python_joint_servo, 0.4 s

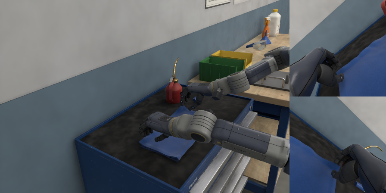R joints 97 68 -111 120 -4 -70 87, 441 -453 47, 34 -31 -89, 66 -60 46, 20, tips 15 29 124, 21 64 125, 4 64 125, -12 65 121, -28 67 109. L joints -35 52 -1 46 30 -36 -32, 615 -262 47, 30 -41 -86, -52 69 -50, 20, tips 15 -29 124, 21 -64 125, 4 -64 125, -13 -65 122, -28 -66 109. Torso joints 646. Camera 707 439 515, -9 -91 -41, -99 13 -6
right.servo_j([1.694, 1.190, -1.931, 2.087, -0.070, -1.217, 1.513])
right.gripper.move(0.020)
right.move_thumb(0.015, 0.029, 0.124)
right.move_index(0.021, 0.064, 0.125)
right.move_middle(0.004, 0.064, 0.125)
right.move_ring(-0.012, 0.065, 0.121)
right.move_little(-0.028, 0.067, 0.109)
left.servo_j([-0.609, 0.910, -0.011, 0.808, 0.521, -0.622, -0.552])
left.gripper.move(0.020)
left.move_thumb(0.015, -0.029, 0.124)
left.move_index(0.021, -0.064, 0.125)
left.move_middle(0.004, -0.064, 0.125)
left.move_ring(-0.013, -0.065, 0.122)
left.move_little(-0.028, -0.066, 0.109)
torso.move(0.646)

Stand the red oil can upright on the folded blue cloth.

right.servo_j([1.661, 1.317, -1.730, 2.265, 0.245, -1.408, 1.424])
right.move_ring(-0.012, 0.065, 0.122)
right.move_little(-0.028, 0.066, 0.109)
left.servo_j([-0.617, 0.934, -0.029, 1.058, 0.300, -0.978, -0.287])
left.move_thumb(0.015, -0.030, 0.124)
left.move_middle(0.004, -0.065, 0.125)
left.move_ring(-0.012, -0.064, 0.122)
